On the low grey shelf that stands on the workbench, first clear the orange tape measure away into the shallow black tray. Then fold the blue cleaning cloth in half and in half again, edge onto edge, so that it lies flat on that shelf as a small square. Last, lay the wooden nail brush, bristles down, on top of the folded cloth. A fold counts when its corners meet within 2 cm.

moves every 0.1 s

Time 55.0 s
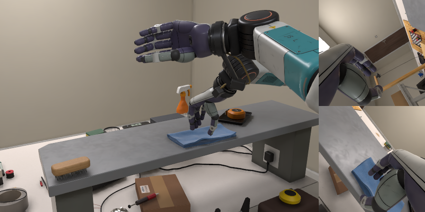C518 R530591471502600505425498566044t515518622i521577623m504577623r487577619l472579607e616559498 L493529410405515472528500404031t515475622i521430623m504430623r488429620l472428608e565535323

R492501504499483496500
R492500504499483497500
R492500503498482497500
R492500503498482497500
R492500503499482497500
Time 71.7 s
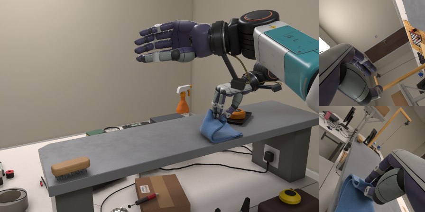C518 R549590491460591487414458473002t515536623i521554621m504552624r487548620l472550606e667570520 L493529410405515472528500404031t515475622i521430623m504430623r488429620l472428608e565536323

R522519509498501506500t500504499i500498499
R517516506499500503500i500505501
R510510503
Ri499504501
Ri499502501
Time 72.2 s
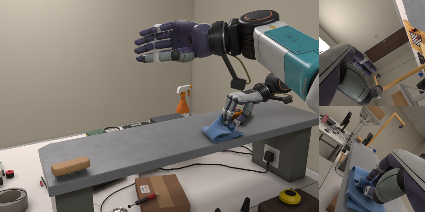C518 R556596494454588486416452474004t515537623i521559622m504552624r487548620l472550606e678568520 L493529410405515472528500404031t515475622i521430623m504430623r488429620l472428608e566536323

Rt500504499i500506501r500502500l500502500
Rt501509497i500502500m501496498r500504499l500504501
Rt501514495i500498499m501494497r500503500l500503501
Rt501516494i500495499
Rm500493497
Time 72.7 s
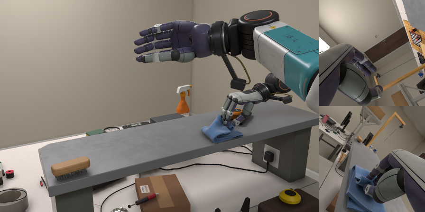C518 R556596494454588486416452474001t516540622i521560622m504553624r487552620l472553607e678568520 L493529410405515472528500404031t515475622i521430623m504430623r488429620l472428608e566536323

hold
hold
hold
Rm501492497
hold
R501500501500498500500
